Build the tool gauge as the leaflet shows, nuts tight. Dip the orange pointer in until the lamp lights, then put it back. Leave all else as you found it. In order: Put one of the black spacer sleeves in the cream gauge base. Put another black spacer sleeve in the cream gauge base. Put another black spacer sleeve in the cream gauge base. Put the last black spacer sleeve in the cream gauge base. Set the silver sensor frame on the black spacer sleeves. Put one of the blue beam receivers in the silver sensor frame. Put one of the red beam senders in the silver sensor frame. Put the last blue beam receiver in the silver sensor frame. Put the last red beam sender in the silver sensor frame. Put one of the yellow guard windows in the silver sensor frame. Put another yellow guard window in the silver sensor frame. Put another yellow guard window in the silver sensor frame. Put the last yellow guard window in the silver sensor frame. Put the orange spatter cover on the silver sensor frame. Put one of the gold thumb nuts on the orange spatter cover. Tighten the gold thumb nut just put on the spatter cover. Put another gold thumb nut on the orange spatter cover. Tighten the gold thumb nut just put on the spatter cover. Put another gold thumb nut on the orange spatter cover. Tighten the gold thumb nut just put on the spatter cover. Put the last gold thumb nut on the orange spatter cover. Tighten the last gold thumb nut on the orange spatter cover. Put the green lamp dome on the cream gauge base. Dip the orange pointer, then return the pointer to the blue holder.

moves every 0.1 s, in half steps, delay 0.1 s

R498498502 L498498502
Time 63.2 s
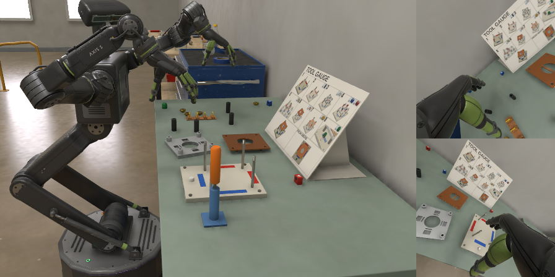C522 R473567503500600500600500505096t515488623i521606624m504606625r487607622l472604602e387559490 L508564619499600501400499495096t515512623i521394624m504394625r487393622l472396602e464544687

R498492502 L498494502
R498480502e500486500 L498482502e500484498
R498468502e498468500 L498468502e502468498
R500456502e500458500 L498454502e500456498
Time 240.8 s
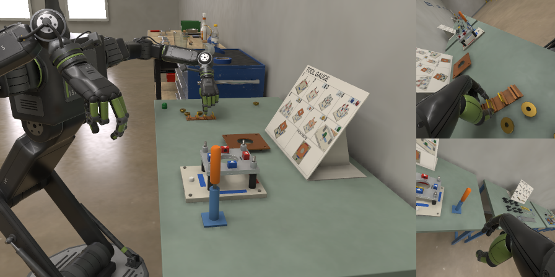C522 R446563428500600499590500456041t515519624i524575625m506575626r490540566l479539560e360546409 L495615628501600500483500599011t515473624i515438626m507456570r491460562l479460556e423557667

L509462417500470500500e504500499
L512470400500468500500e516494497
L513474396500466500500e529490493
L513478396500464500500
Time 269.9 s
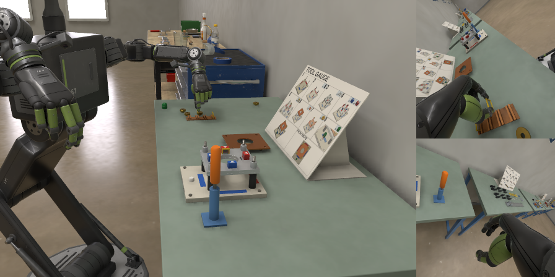C522 R429563414500600499581500441041t515519624i524575625m506575626r490540566l479539560e341547412 L488610617500600501474499596009t515471625i516436626m507456570r490460562l479461556e416560668

L505474393498468500500
L507476391498468500500
L506478389500468500500
L506478387500468498500
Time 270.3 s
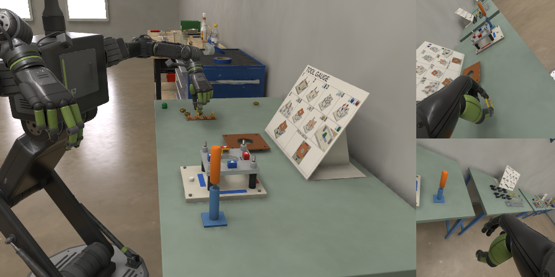C522 R429563414500600499581500441041t515519624i524575625m506575626r490540566l479539560e341547412 L489604594500600501452499588009t515471625i516436626m507456570r490460562l479461556e425555667

L506478389498468498500
L507476393498468500500
L507478393498466500500e605454432
L509480393498466500500e606444412
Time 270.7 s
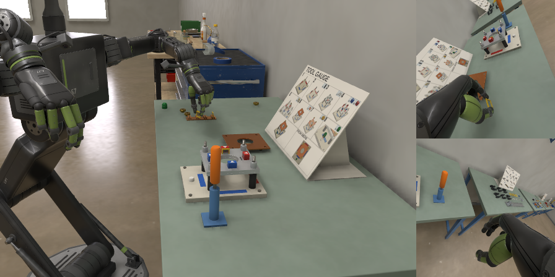C522 R429563413500600499581500441041t515519624i524575625m506575626r490540566l479539560e341547412 L490600572500600501435499576009t515471625i516436626m507456570r490460562l479461556e446547658

L511478392498468500500
L511478392500468500500
L507480393500468500500
L505482391498468498500
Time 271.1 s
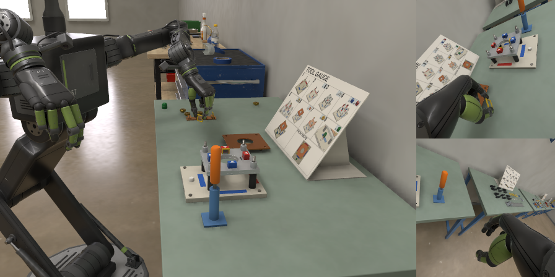C522 R429563413500600499581500441041t515519624i524575625m506575626r490540566l479539560e342548412 L492595545499600501417499556009t515471625i516436626m507456570r490460562l479461556e468535636

L505482391498468498500e550468363
L505480393500468500500e535470359
L507478395500468500500e522478362
L507480395500468498500e508484366
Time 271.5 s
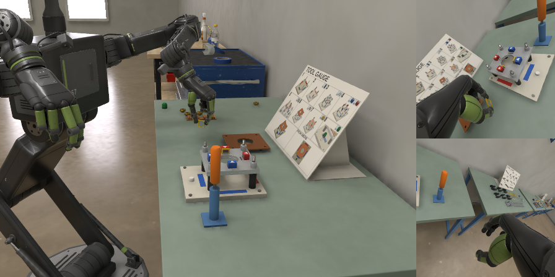C522 R429563413500600499581500441041t515519624i524575625m506575626r490540566l479539560e341547412 L493591521499600501406499534009t515471625i516436626m507456570r490460562l479461556e479528605

L511478394500470498500e496488367
L511480392500470500500e486496366
L508484391498470498500e475506364
L507488393498470498500
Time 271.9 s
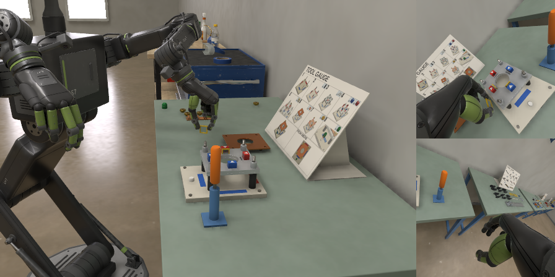C522 R429563413500600499581500441041t515519624i524575625m506575626r490540566l479539560e341547412 L496587496499600501401499511009t515471625i516436626m507456570r490460562l479461556e479526576

L503496408500474498500e462532383
L503504426500478498500e466548405
L504514453498484498500e476550433
L502518475498488498500e484544458
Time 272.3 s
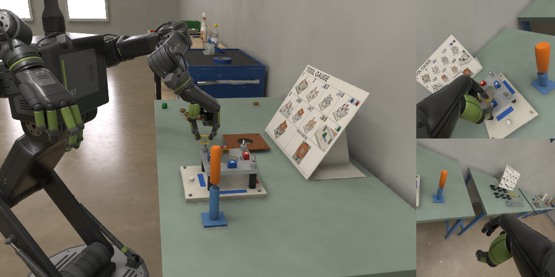C522 R429563413500600499581500441041t515519624i524575625m506575626r490540566l479539560e342547412 L497587475499600501400499491009t515471625i516436626m507456570r490460562l479461556e471533551

L501512492
hold
hold
L498498502
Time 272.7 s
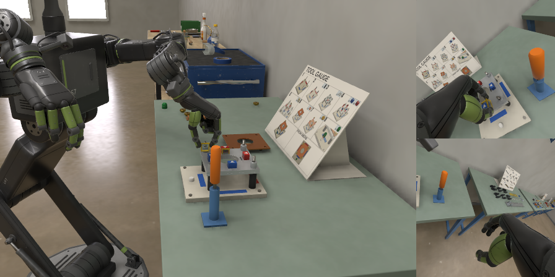C522 R429563413500600499581500441041t515519624i524575625m506575626r490540566l479539560e342547412 L497590471499600500401500485009t515471625i516436626m507456570r490460562l479461556e469538546

Lt502494499i500505499r500499499l500499499
R498498502
hold
hold
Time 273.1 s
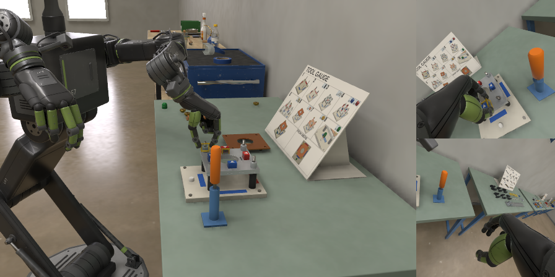C522 R429563413500600499581500441041t515519624i524575625m506575626r490540566l479539560e341547412 L497590471500600500401500486009t516470625i515436626m507456570r490459561l479460556e469538546

hold
Lt499495499
L499498504
L497496507
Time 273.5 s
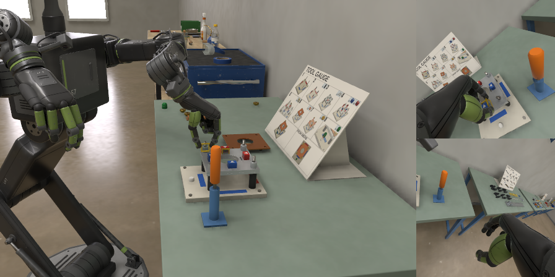C522 R429563413500600499581500441041t515519624i524575625m506575626r490540566l479539560e341547412 L497590471500600500401500486009t516470625i515436626m507456570r490459561l479460555e469538546

L497496507
hold
hold
hold
B506504500
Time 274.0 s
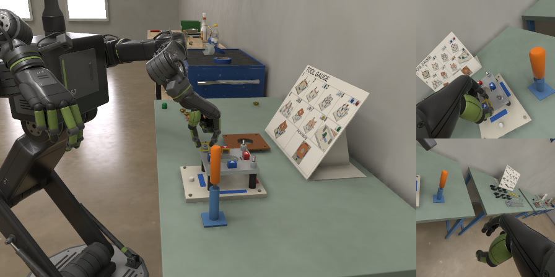C522 R429563413500600499581500441041t515519624i524575625m506575626r490540566l479539560e341547412 L497589472500600500401500486009t515470625i515436626m507456570r490459561l479460555e469538546

B518511500
B530518500
B535520500
R513500504500500502500 B530518500
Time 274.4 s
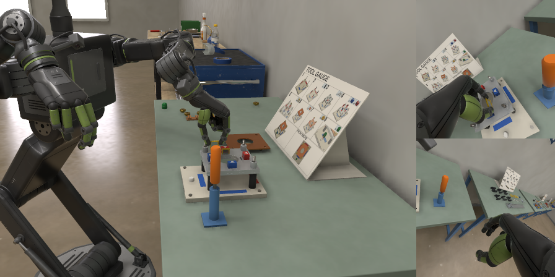C522 R438563415500600499581499441041t515519624i524575625m506575626r490540566l479539560e350547414 L506589473500600500401500486009t515470625i515436626m507456570r490459561l479460555e478538548

B517510500
hold
hold
hold
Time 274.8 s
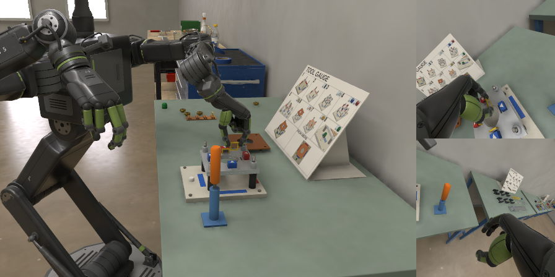C522 R447563416499600500581500441041t515519624i524575625m506575626r490540566l479539560e358547416 L515590475499600500401499486009t515470625i515436626m507456570r490459561l479460555e487538549

hold
hold
L511504506500498502500
L501498504
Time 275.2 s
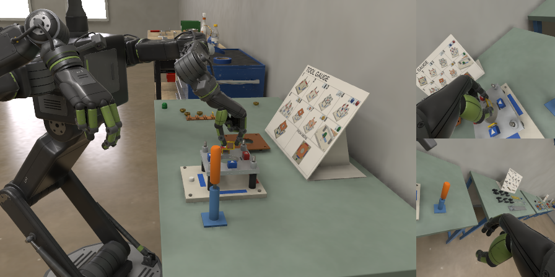C522 R447563416500600500581500441041t515519624i524575625m506575626r490540566l479539560e359547415 L515590475500600500401500485009t515470625i515436626m507456570r490459561l479460555e487538549

hold
R492496501
hold
hold
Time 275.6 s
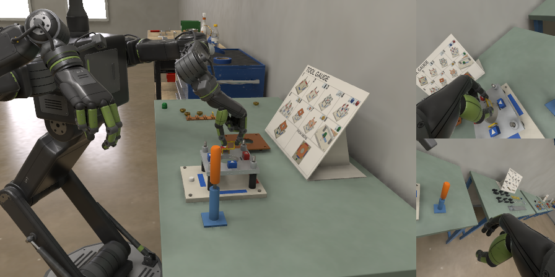C522 R446563416500600500581500441041t515519624i524575625m506575626r490540566l479539560e359547415 L514589474500600501401500485009t515470625i515436626m507456570r490459561l479460555e487538549

hold
hold
hold
hold
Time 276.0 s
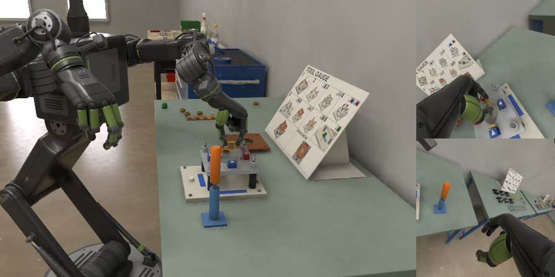C522 R446563416500600500581500441041t515519624i524575625m506575626r490540566l479539560e359547415 L515590474499600501401499485009t515470625i515436626m507456570r490459561l479460555e487538549

hold
hold
R499496506
hold
hold
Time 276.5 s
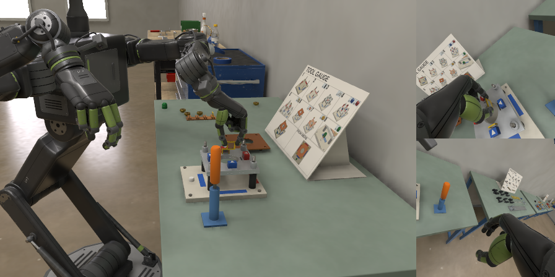C522 R446563416500600500581500441041t515519624i524575625m506575626r490540566l479539560e359547415 L514589474499600501401500485009t515470625i515436626m507456570r490459561l479460555e487538549

R499496504
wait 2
L500500502
L502504502500502500500
L500506502t499495498i501506498
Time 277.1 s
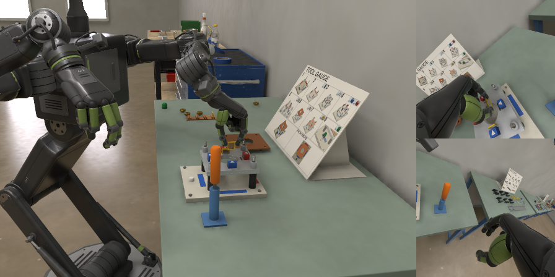C522 R446563417500600500581500441041t515519624i524575625m506575626r490540566l479539560e359547415 L515590474499600501401499485009t515470625i515436626m507456570r490459561l479460555e487538549

L500506502500502500500
L500520502
L501536504e503540495
L499538504
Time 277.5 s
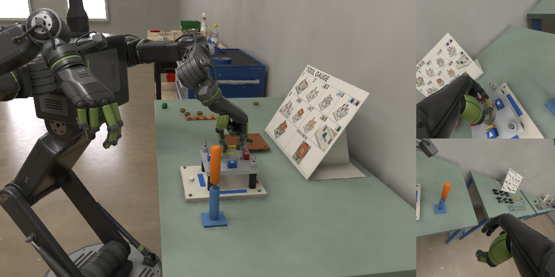C522 R446563417500600500581500441041t515519624i524575625m506575626r490540566l479539560e359547415 L515594474499600501401500487009t514471624i515437625m507456570r490459561l479460555e487540549

L499532504
L498518502
L496506503
hold
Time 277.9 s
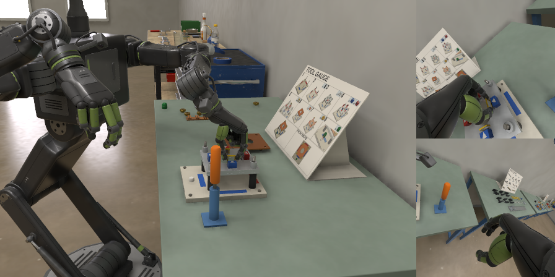C522 R446563417500600500581500441041t515519624i524575625m506575626r490540566l479539560e359547415 L515600474499600501401499487009t514471624i515437625m507456570r490459561l479460555e488546549

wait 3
Lt501494499
hold
hold
L500498502500496500500
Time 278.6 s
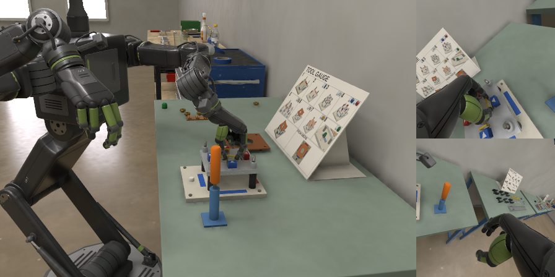C522 R446563417500600500581500441041t515519624i524575625m506575626r490540566l479539560e359547415 L515600474499600501401499487009t514471624i515437625m507456570r490459561l479460555e488546549

L500498502500490500500
L500500502500490500500
L500504502
L498506502
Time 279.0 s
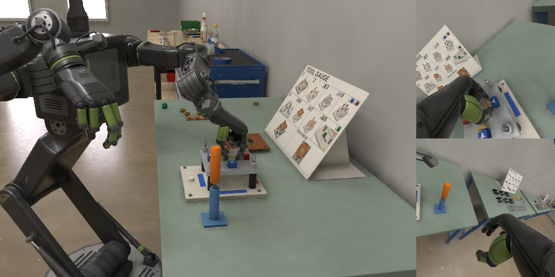C522 R446563417500600500581500441041t515519624i524575625m506575626r490540566l479539560e359547415 L515600474499600501402499481009t514471625i515437625m507456570r490459561l479460555e486547547

L498506502
L498506502
L499496504
Lt502494499i500504499
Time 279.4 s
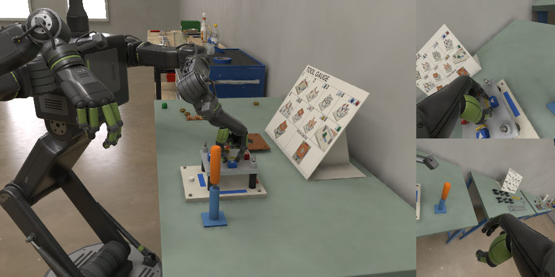C522 R446563417500600500581500441041t515519624i524575625m506575626r490540566l479539560e359547415 L515602474499600501402499481009t514471625i515437625m507456570r490459561l479460555e486548547

hold
L498498502
hold
hold
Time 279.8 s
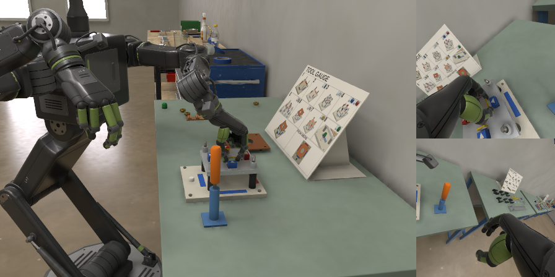C522 R446563417500600500581500441041t515519624i524575625m506575626r490540566l479539560e359547415 L515601474499600501402499481009t516471625i515437625m507456570r490459561l479460555e486547547

hold
hold
hold
L498496502
L498494502
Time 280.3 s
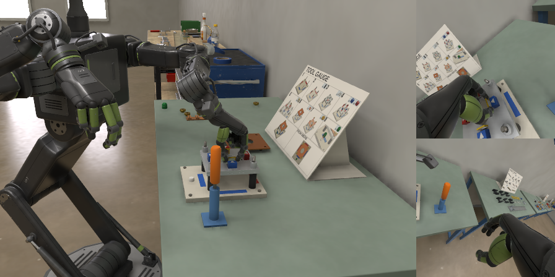C522 R446563417500600500581500441041t515519624i524575625m506575626r490540566l479539560e359547415 L515601474499600501402499481009t516471625i515437625m507456570r490459561l479460555e486547547

L498494502
hold
hold
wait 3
L498498502500506500500
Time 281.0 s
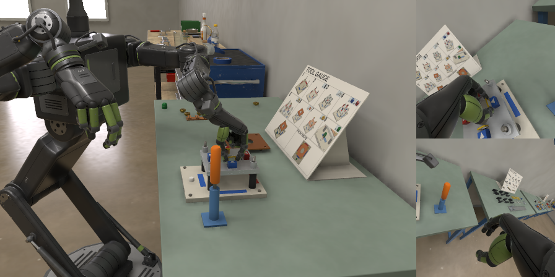C522 R446563417500600500581500441041t515519624i524575625m506575626r490540566l479539560e359547415 L515601474499600501402499481009t516471625i515437625m507456570r490459561l479460555e486547547

L497498505500516500500t499494499
L497500507498516500500
L499502504498508500500
L498506502
